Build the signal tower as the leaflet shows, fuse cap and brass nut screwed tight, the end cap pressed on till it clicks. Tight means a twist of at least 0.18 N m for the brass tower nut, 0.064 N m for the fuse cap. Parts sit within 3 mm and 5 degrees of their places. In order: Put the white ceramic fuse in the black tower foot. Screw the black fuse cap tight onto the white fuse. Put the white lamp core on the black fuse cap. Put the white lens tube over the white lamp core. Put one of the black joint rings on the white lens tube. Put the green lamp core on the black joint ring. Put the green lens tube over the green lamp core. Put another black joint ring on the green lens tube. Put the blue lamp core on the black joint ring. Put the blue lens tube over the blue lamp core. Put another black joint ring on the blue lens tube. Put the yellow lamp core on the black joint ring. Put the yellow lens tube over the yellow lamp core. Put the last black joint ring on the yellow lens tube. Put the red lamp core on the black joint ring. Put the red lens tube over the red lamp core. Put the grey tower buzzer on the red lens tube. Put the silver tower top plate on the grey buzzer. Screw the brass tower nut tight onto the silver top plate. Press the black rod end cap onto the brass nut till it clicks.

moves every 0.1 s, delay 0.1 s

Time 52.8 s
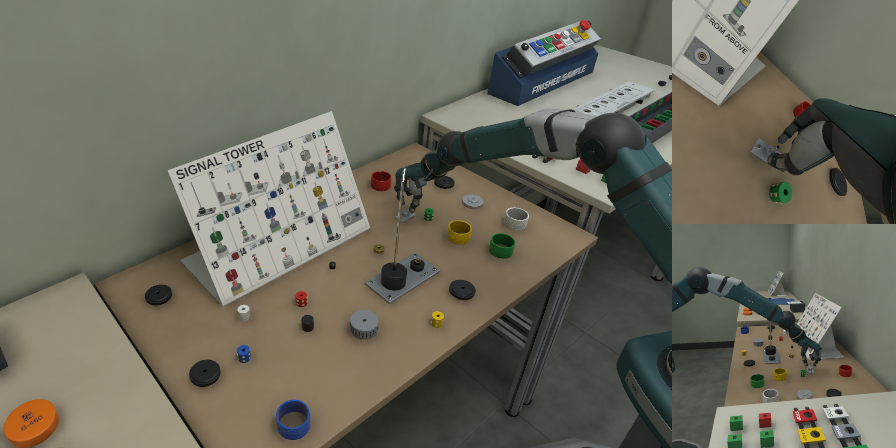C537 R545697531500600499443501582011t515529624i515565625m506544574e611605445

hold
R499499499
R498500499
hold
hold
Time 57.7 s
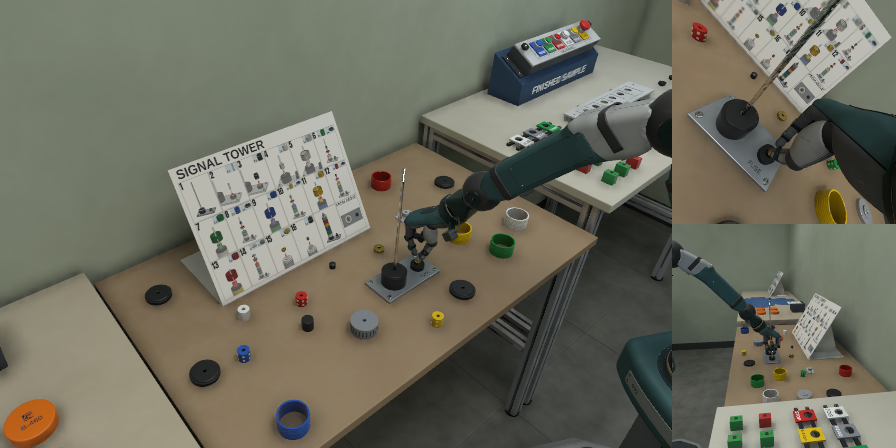C537 R546693480500600500427501568000t515537624i516556625m506544568e618582418

R500505500
R500505500
R500504500
hold
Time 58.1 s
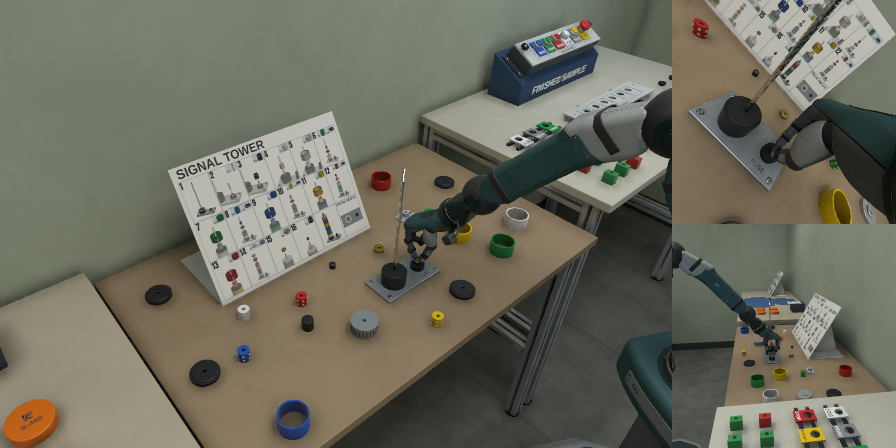C537 R546696480500600500427501568000t515537624i516556625m506544568e617583419

hold
hold
Rt501501500i500499500
Rt499500500i500499500
Rt500498500i500502500
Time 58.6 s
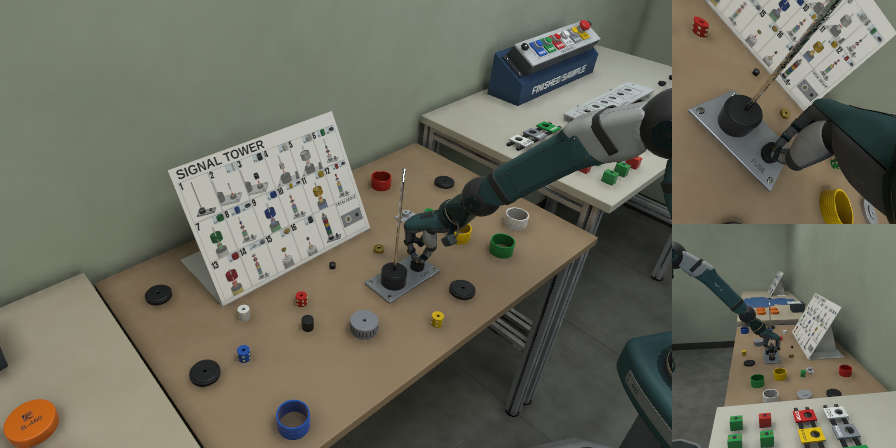C537 R546696480500600500427501568000t515537624i516556625m506544568e617583419

Rt500496500i500504500
Rt500492500i499509500m500500502
Ri499509500m500499503
Rt500494500m500499503
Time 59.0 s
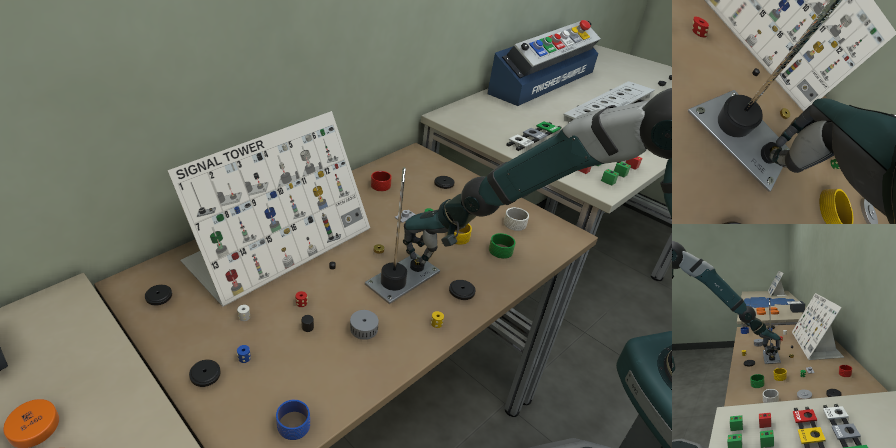C537 R546696480500600500427501568004t515533624i516559625m506544569e617583419

Rm500500503
hold
Rm500500502
Rt500500501
Rm500500501
hold
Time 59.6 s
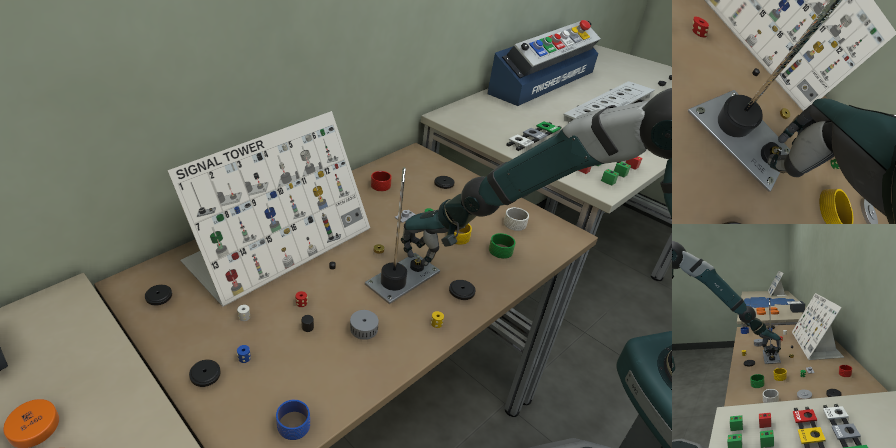C537 R546696480500600500427501568013t515527624i515566625m506543574e617583419

R500495499t500493500i500507501
R500487498
R500480492500499501500
R500476482501497501500i500502500
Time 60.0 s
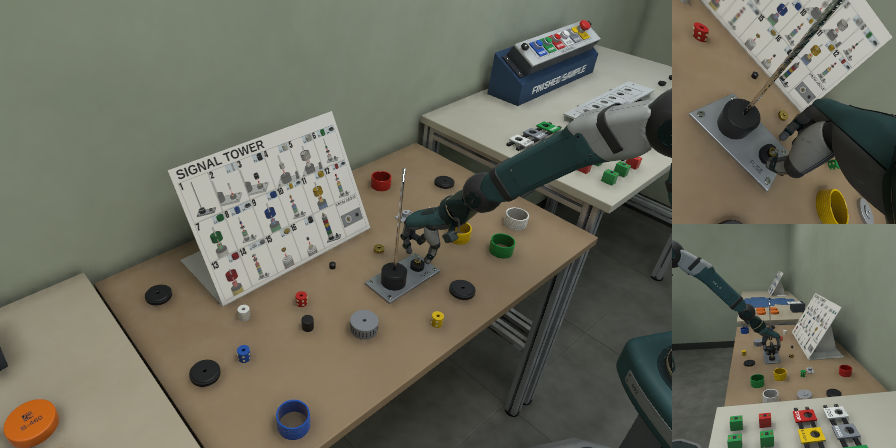C537 R546692479500600500427500568021t515522625i515572626m507543574e618582418

R498476470502495502500
R496478459502493502500
R490483456501492502500
R481489458501491502500
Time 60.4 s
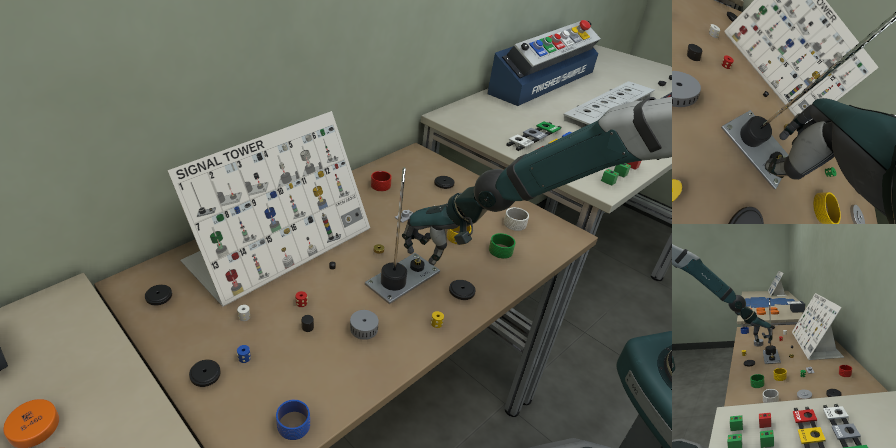C537 R545683465497600502421496561023t515521624i515573626m507543574e625576408

R470496463501490502500
R461501468500490501500
R455504473499491500500
R452505478499492499500
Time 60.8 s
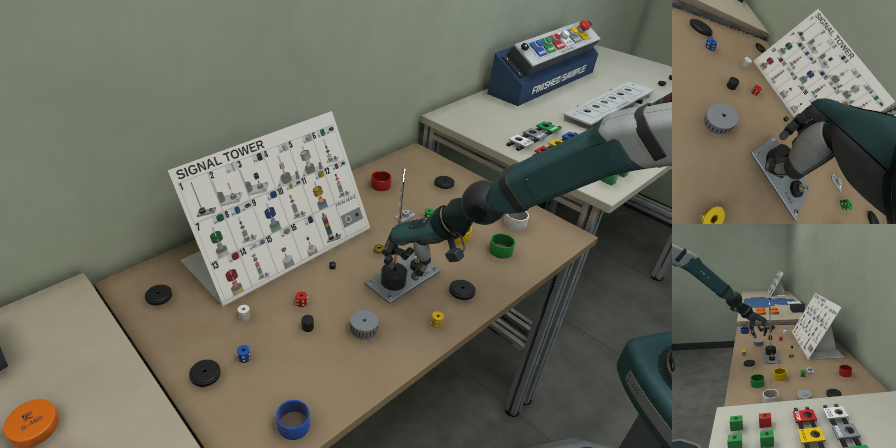C537 R529681450495600502412494548023t515521624i515573626m507543574e621577404

R451505481499492499500
R449505483499493499500
R449506486499494499500
R451506488499495499500
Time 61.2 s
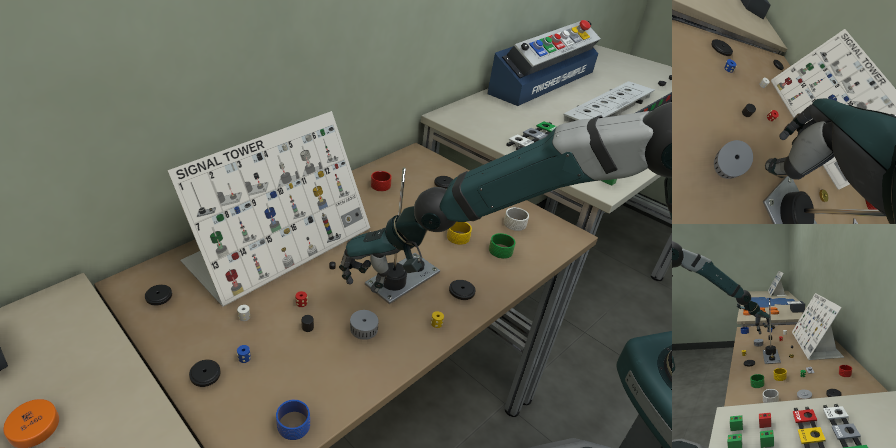C537 R510683444497600501408497539023t515521624i515573626m507543574e610582406

R455505489499495499500
R460504490500496499500
R467503493500497499500
R475503495500498499500
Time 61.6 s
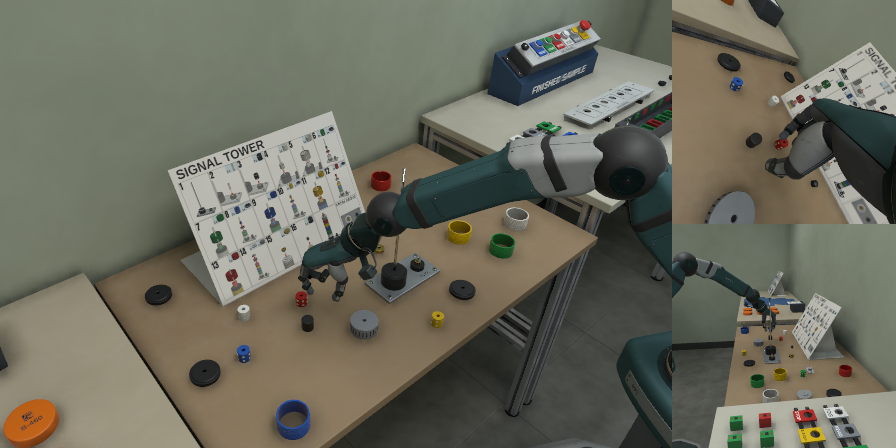C537 R490685440500600500405500533023t515521624i515573626m507543574e594594408

R485502497500499500500
R493501498
hold
hold
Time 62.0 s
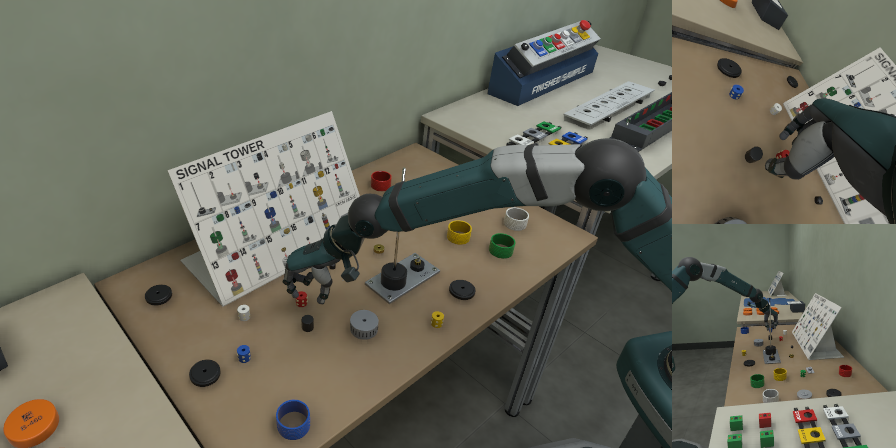C537 R486686439501600500405501532023t515521624i515573626m507543574e591597408

hold
R500506499
R500513498
R499519497500499500500
R499521496
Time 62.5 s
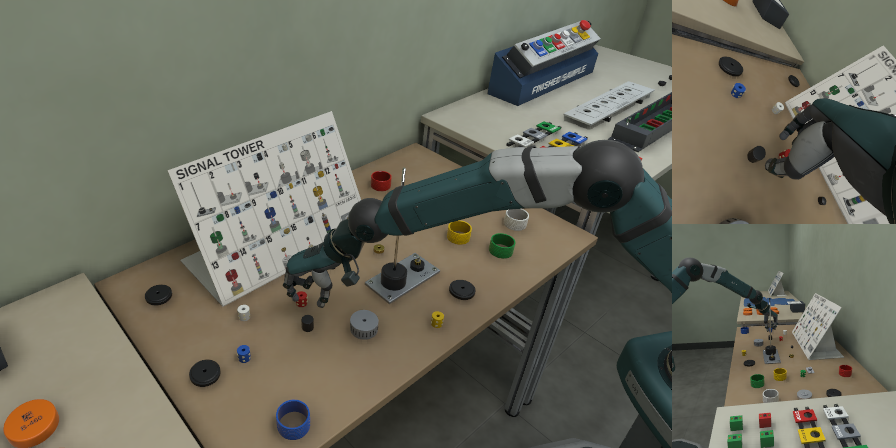C537 R486689438500600500405500532023t515521624i515573626m507543574e591598408

R499522496
R499520497
R500515498
R501511498
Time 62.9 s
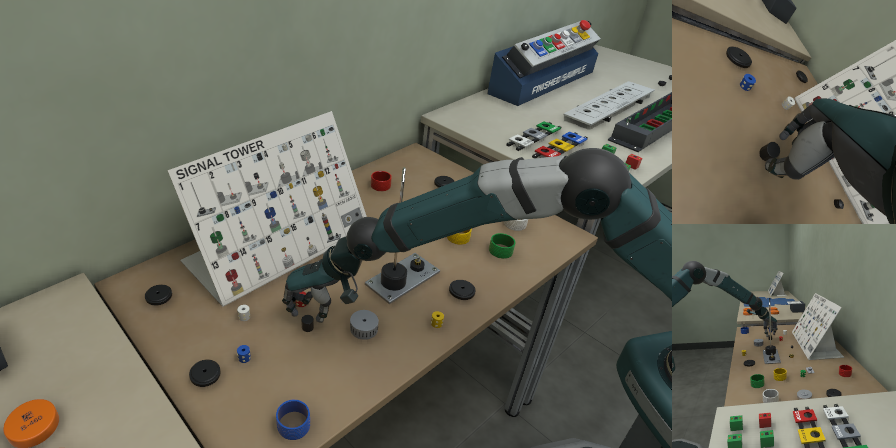C537 R486699437501600500405501531023t515521624i515573626m507543574e587602408

R500505499
hold
hold
hold
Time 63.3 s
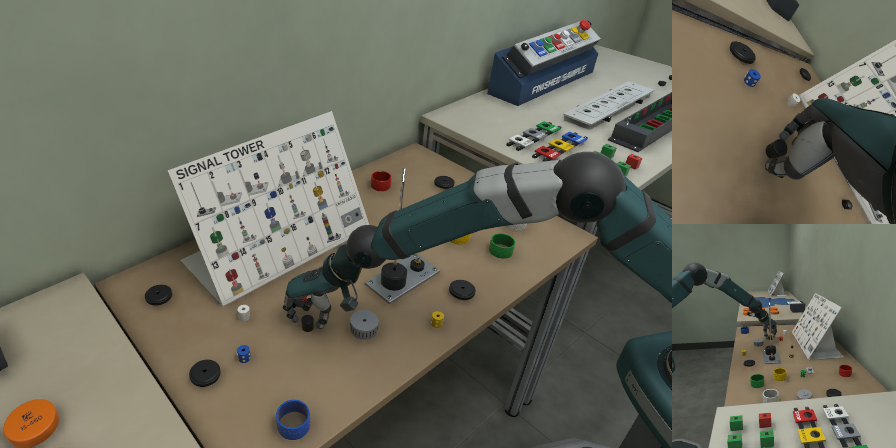C537 R486701436500600500405500531023t515521624i515573626m507543574e587603408

Rt501506500i500494500
hold
Ri500494500
Rt500505500i500494500
Rt500504500i500494500
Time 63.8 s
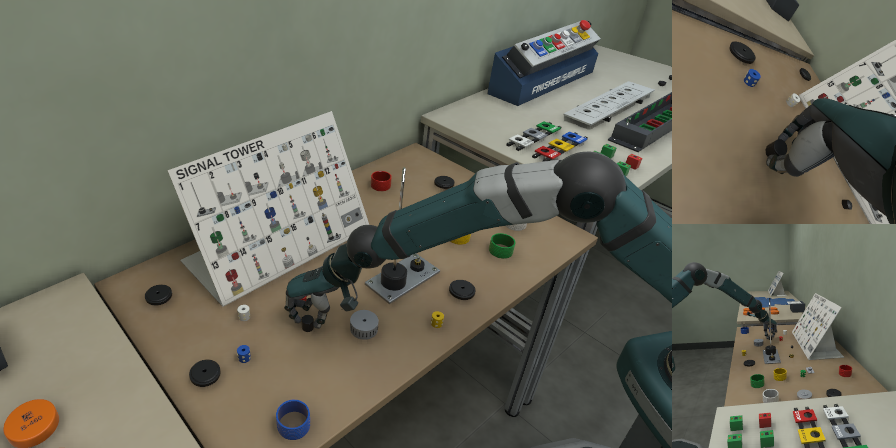C537 R486701436500600500405500531014t516526624i516567626m507543574e587603408

Rt499504500i500494500
Rt500502499i500496499
Rt500508498i501491497m500500498
Rt501514496i502486495m500500497
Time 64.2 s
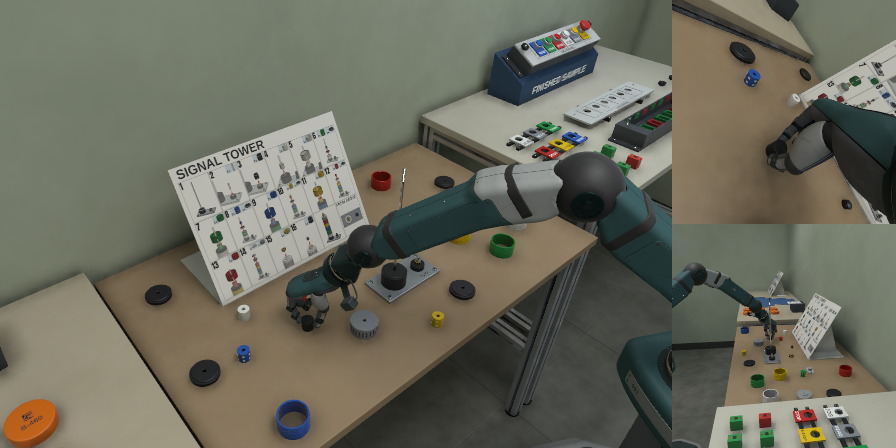C537 R486701436500600500405500531011t515527625i515564626m507543574e587602408

Rt501515496i502486495m500500497
R501496500t501516496i502486496m500500497
R502488501m500500497
R508479502m500500497
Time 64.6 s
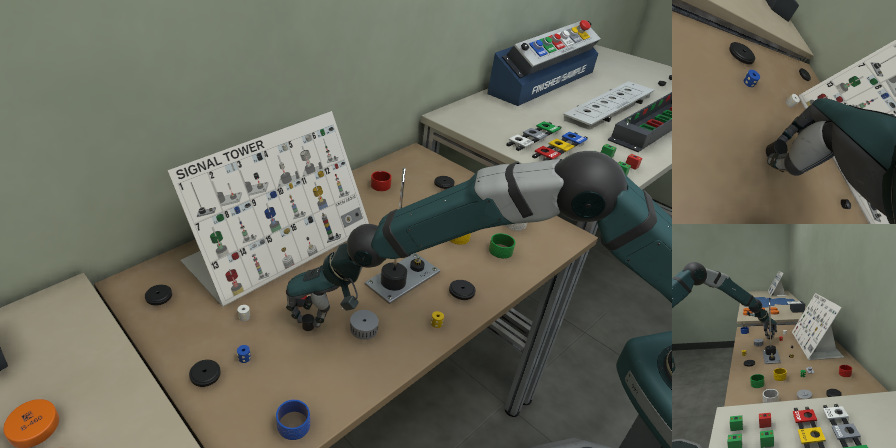C537 R486700437500600500405500531010t515528624i515562625m507544570e587602408

R518472505500501500500m500500497
R529471507500503500500
R538473508500504500500m500500497
R543476509500504499500
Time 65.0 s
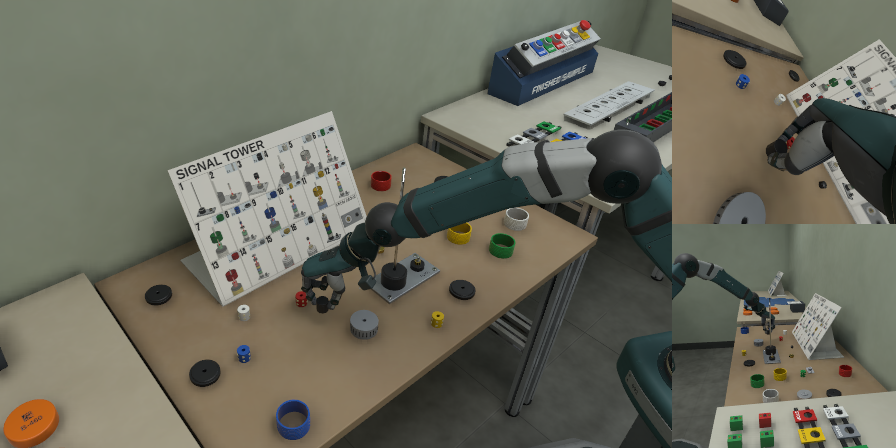C537 R498687439500600500406500534010t515529624i515563626m507544567e599590407

R546479510500505499500m500500497
R548483512500505499500
R549487514500506499500
R549490517500507499500m500501499
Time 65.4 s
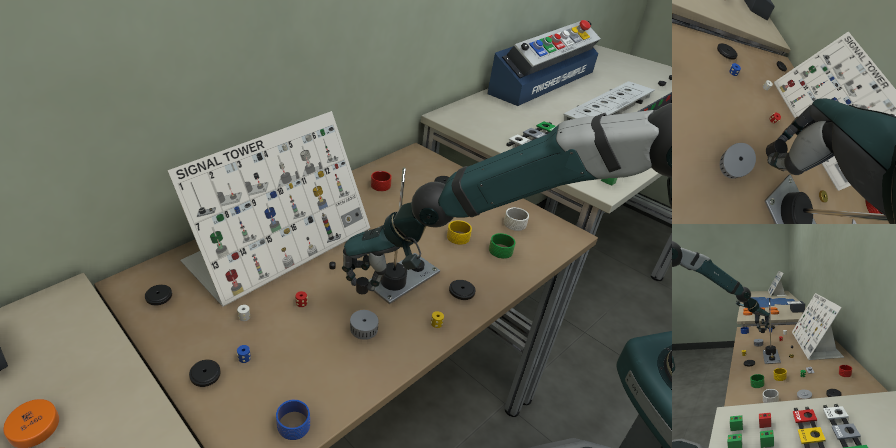C537 R515680443500600500408500540010t515529624i515563626m507544564e611582405

R549493519500508499500
R546494524500509499500
R542494529500510499500
R535497535500510499500
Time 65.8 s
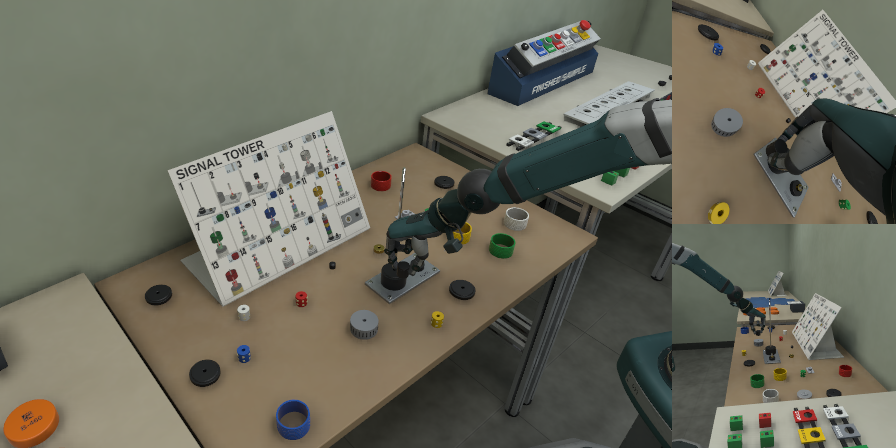C537 R535676451499600500414500551010t515529624i515563626m507545563e625575403

R527501543500511499500
R517508548500510499500
R510514548500509499500
R506519541500507499500
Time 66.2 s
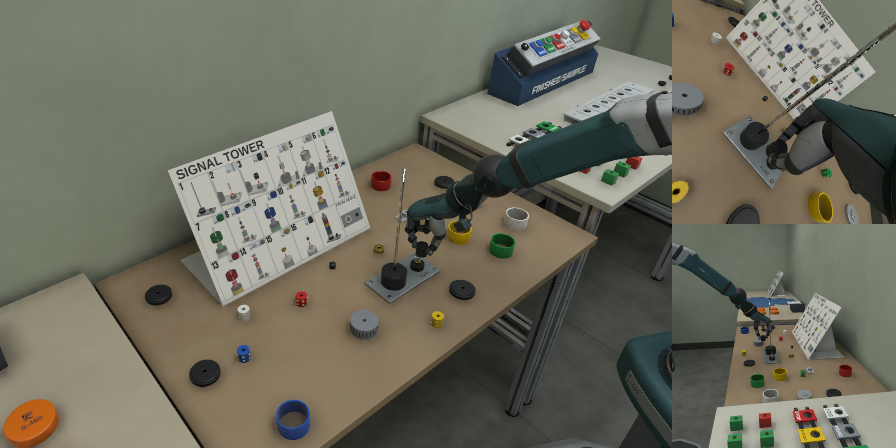C537 R545678469500600499423501564010t515529624i515563626m507545563e628575406

R503522530501504500500
R501522519501502500500
R500518510
R501512504
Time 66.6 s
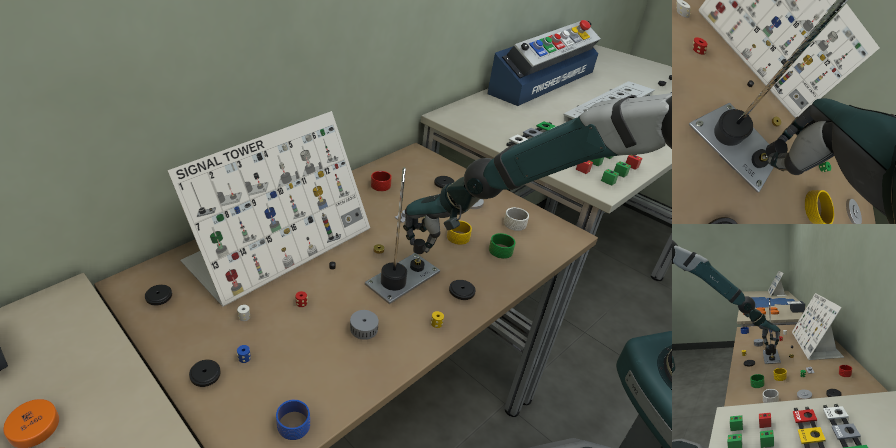C537 R546688480501600499426501568010t515529624i515563626m507545563e620580416

R501505501
hold
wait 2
R501501500
R501503499
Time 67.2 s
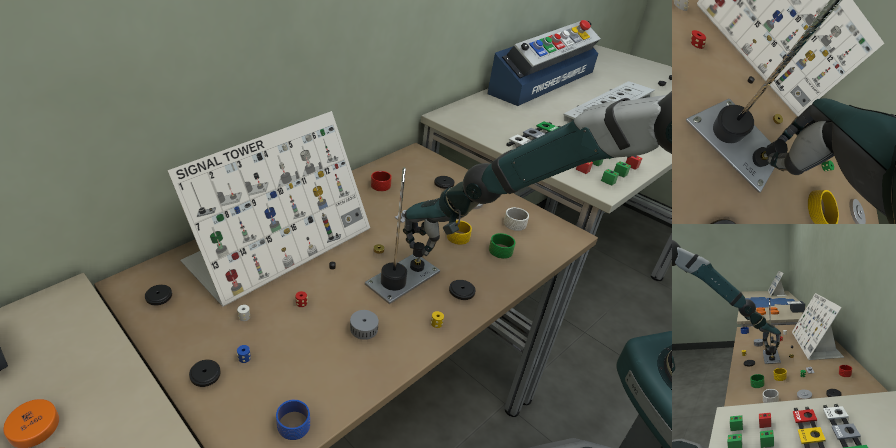C537 R546689480501600500427501568010t515529624i515563626m507545563e620581416

R500505499
R500505500
R500505500
R500505500
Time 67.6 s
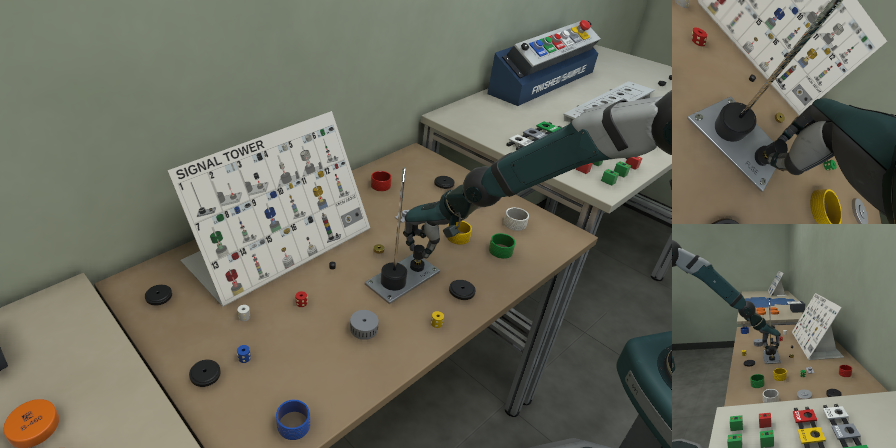C537 R546691480501600500427501568010t515529624i515563626m507545563e619581417

R500506500
R500506500
R500505501
R500505501
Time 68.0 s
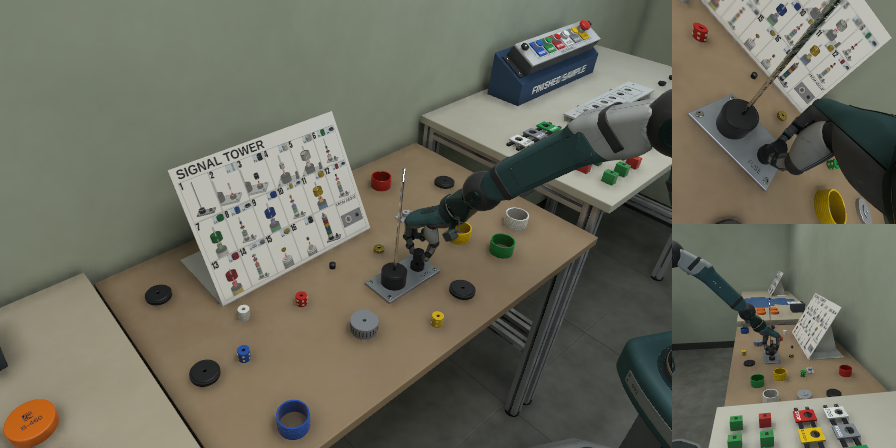C537 R546693480501600500427501568010t515529624i515563626m507545563e618582418

R501505500
R501505500
hold
R500500500
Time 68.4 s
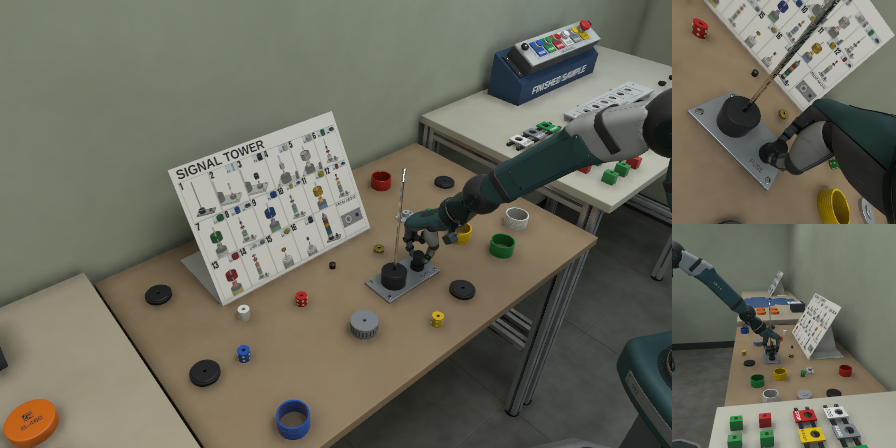C537 R546695480500600500427500568010t515529624i515563626m507545563e618583419

hold
hold
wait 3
R507500497500501500500t501512497i502488496
R513499495t501504499i501495499
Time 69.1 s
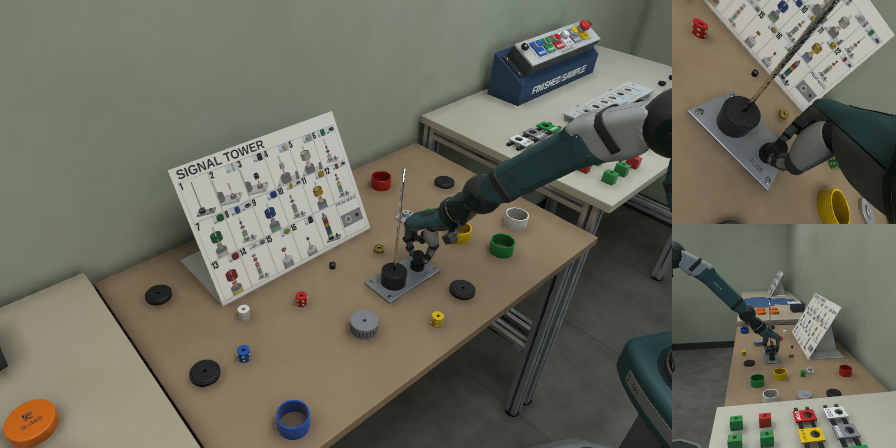C537 R546695480500600500427501568010t515529624i515563626m507545563e618583419

R515499496500502500500t499497500i500499499
R514500499t499492501i501497499
R511500503499502499500t499490501i501497499
R506500508500502499500i501498499m500499504
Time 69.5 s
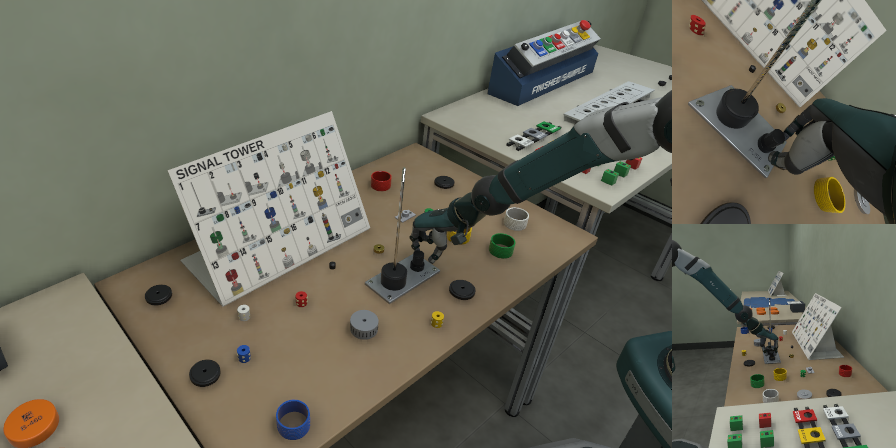C537 R551694480500600500428500570014t516530624i514571627m507545563e621581417

R492500518500501500500t500497500i501500499m500500506
R479501523m500500506
R479502513500499500500m499500506
R486500499500498500500m499499505
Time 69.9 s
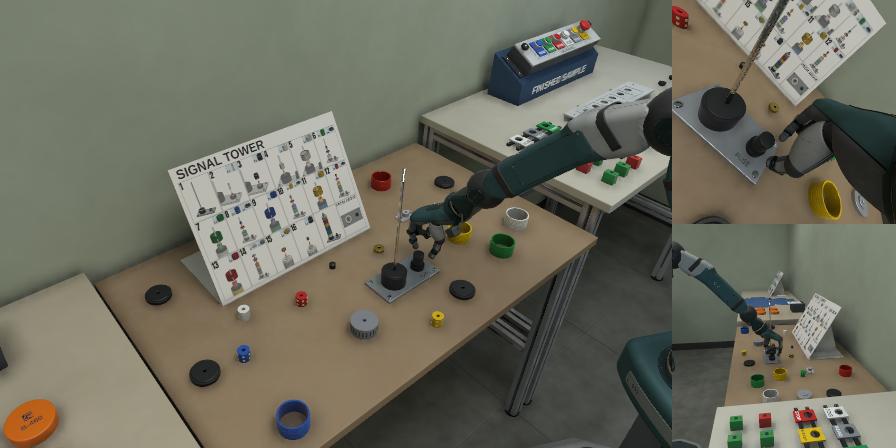C537 R548695486501600499430501571018t515524624i515569625m507544568e618584421

R493498491m500500502
R496500490500498501500m500500502
R494500489500498500500t506502500m500500502
R492499490500498500500t509503500
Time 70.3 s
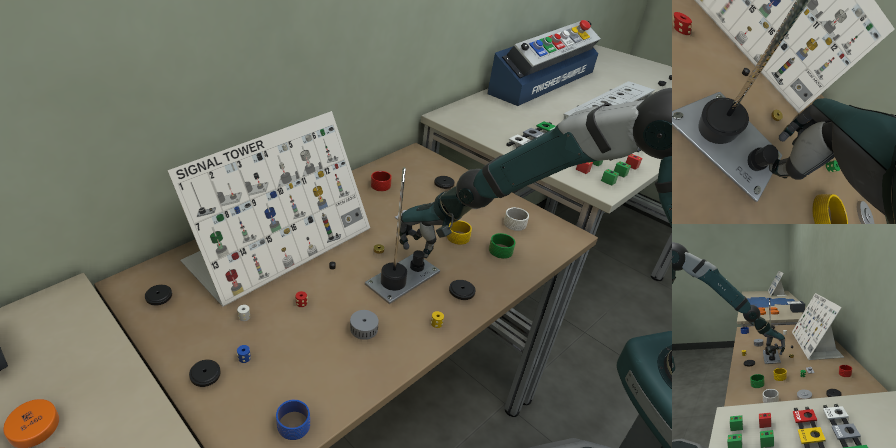C537 R545695484500600499428501569020t508521624i516569625m506544572e616584421

R490499493500498501500t512507500
R489499496500498501500t512512500
R489500496500498500500t507514499
R493500491500498500500t502513498
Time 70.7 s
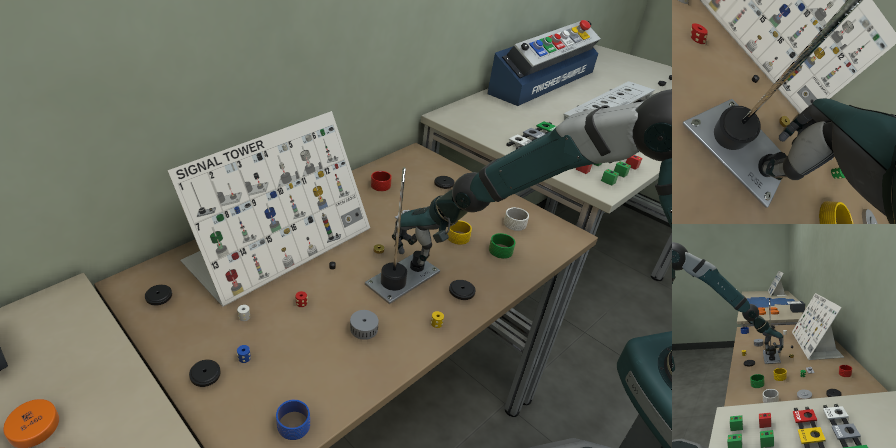C537 R541695481500600499425501567024t519518625i516569625m506543574e615585420

R508501481t498504499
R522500476t495498500
R522499487t495495501
R514500501500502500500
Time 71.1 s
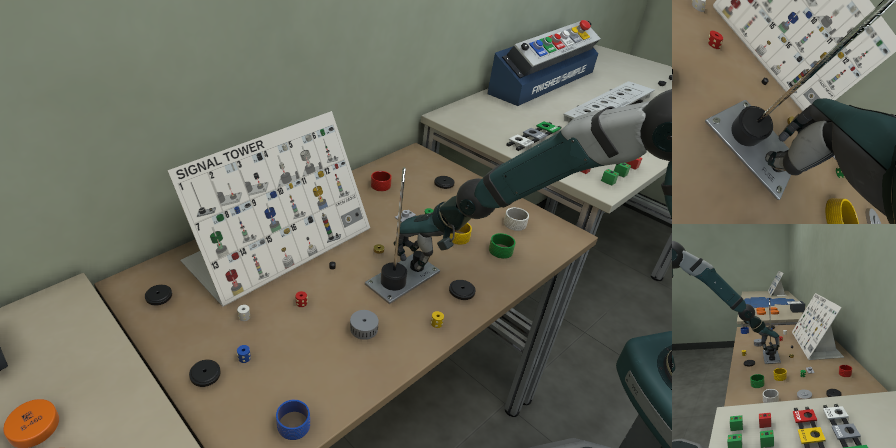C537 R544695474500600499424501565013t519528624i516569625m506543574e617582416

R507501509
R504500510500502500500i499500500
R507500511500502500500
R510501511500503500500
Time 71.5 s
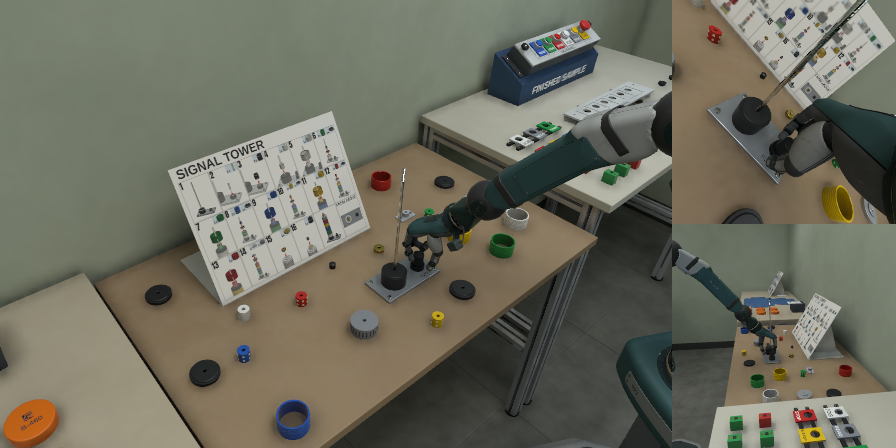C537 R547695475500600500426500567018t516525625i517572626m506543574e619581416

R511501508i499493500
R511501505499502499500i499491499
R511501506499503499500i500489499
R507500510500503500500i501489498
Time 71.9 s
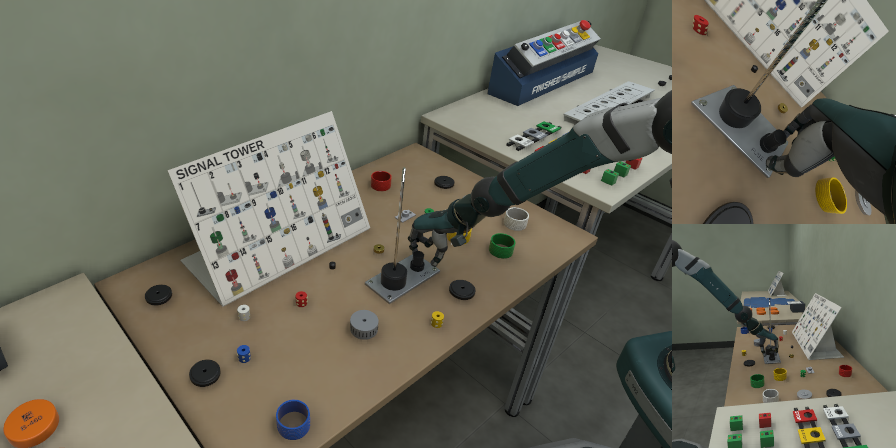C537 R551695479500600500428500569020t516524625i514575626m506543574e620581417

R492500518i501492499
R479501523i501500500
R479502513500499500500i500503501
R487500499500498500500i500504501
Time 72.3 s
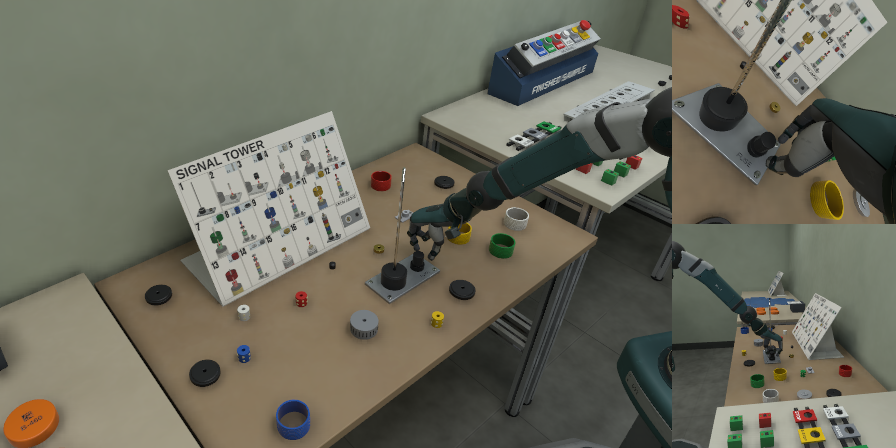C537 R548695486500600499430501571015t515524625i515565625m506543574e618584421

R494499492501498500500
R496500490500498500500
R494499490500498500500t507502500
R492499490500498500500t510503500
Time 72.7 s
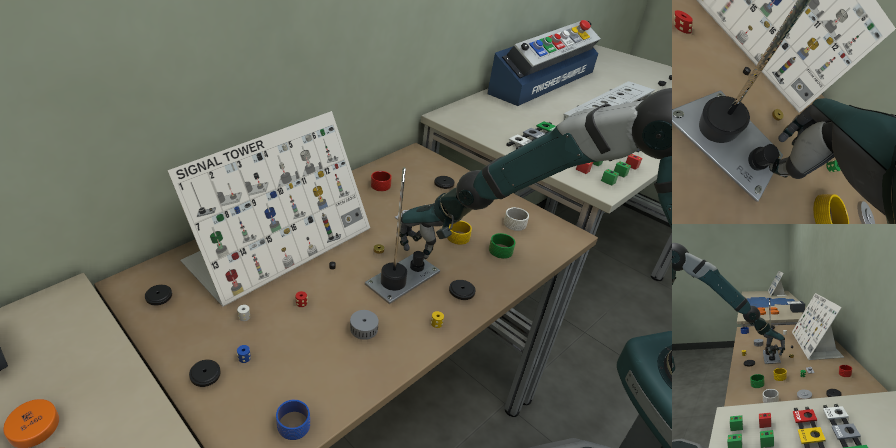C537 R545696484501600499428501569019t508522624i515569626m506543574e616585421

R490499493500498501500t512507500
R489499497t511511499
R489499496500498501500t507514498
R492499491500498500500t502512498
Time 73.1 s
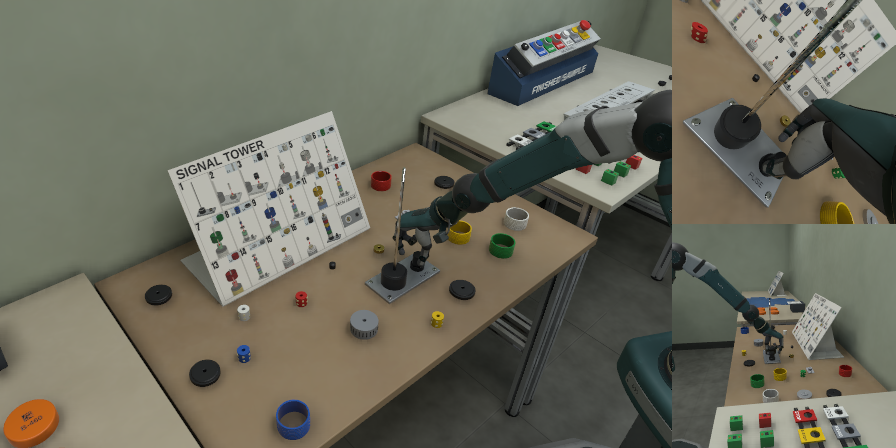C537 R541695481500600499426501567023t519518625i515569626m506543574e615585420

R507500484500498500500t498505499
R520500481t495498500
R519500489500501500500t495496501
R512500501500502500500
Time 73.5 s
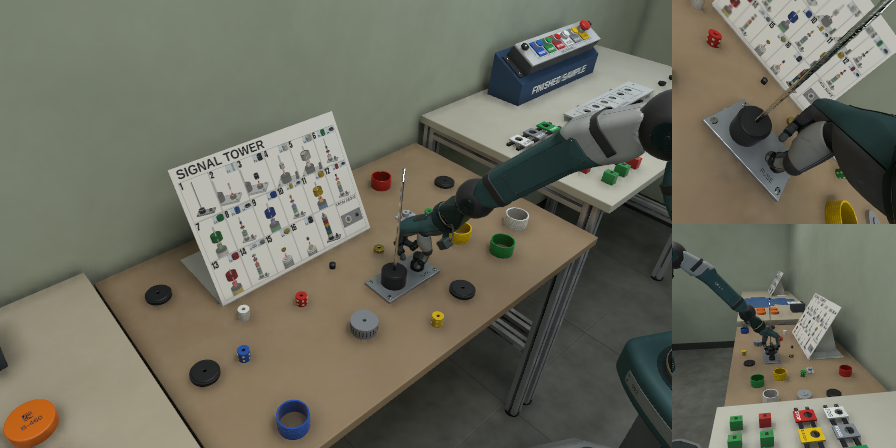C537 R543695475500600500424500565013t519528624i515569626m506543574e617582417

R508501507500502500500
R507501508500502500500t499499500
R508501508499503500500i499499499
R509501508
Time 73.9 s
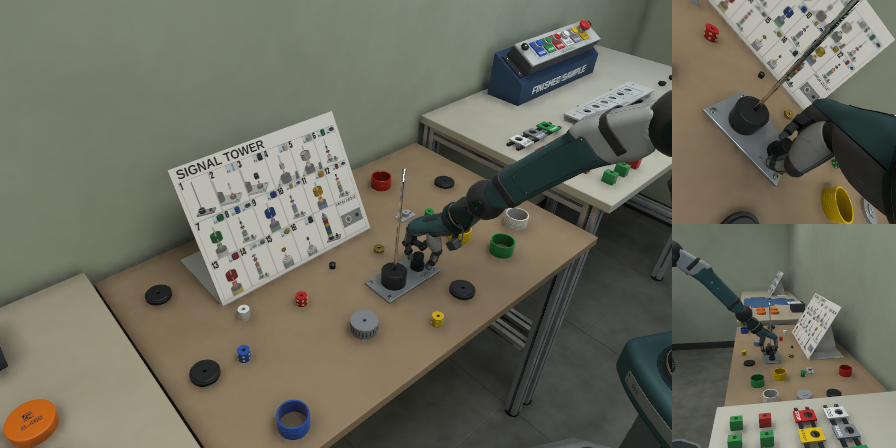C537 R547695477500600500426500567019t516525624i516573626m506543574e619582417

R511501507500502499500i500494498
R512501506500502499500i500492498
R510500507500502500500
R505499509500502500500i501493499
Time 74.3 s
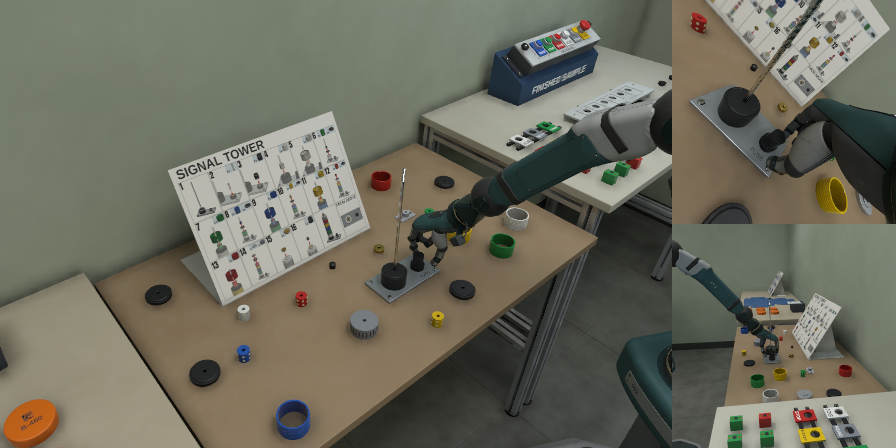C537 R551696480500600500428500570019t515524624i515573625m506543574e620582418

R494499514i500496500
R483500517i500501501
R483501509500499500500
R488500499500498500500i500502501
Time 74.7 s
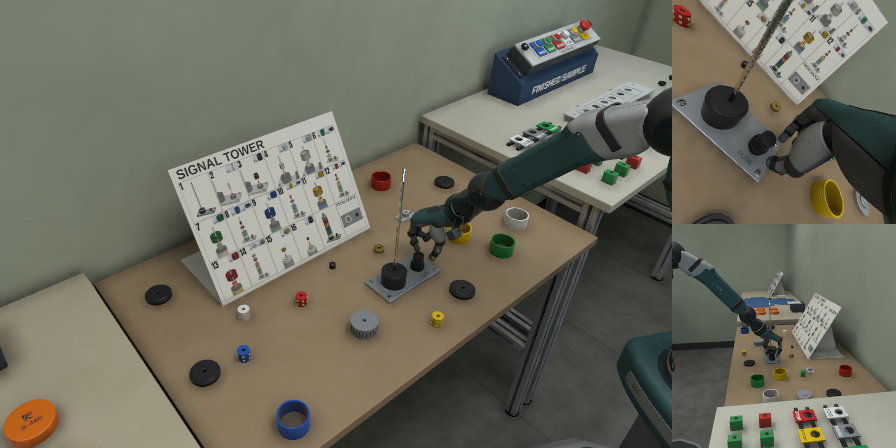C537 R549695485500600500429501571016t515524624i515567625m506543574e618584421

R492499494i500501500
R492500492500498500500
R492500491500498500500t505502500
R491500492500498501500t507505500
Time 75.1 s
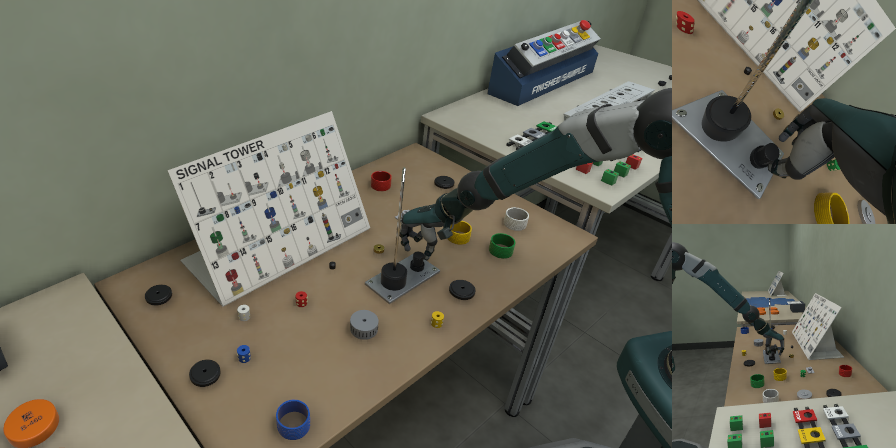C537 R545696484501600499427501569021t510520624i515569625m506543574e616584421

R490500494500498501500t509508500
R489500494t511511499
R490500493500498501500t512514499
R494500493501497500500t507515498
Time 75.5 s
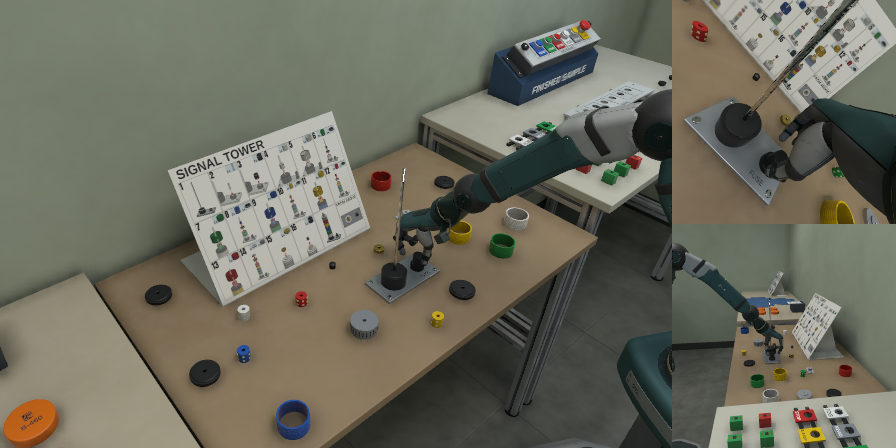C537 R541696480500600499425501566022t517520625i515569625m506543574e615585420

R505500493502495498500t501505499
R514500494504493497500t497498500
R516500500505493496500t495495501
R512501506505494496500
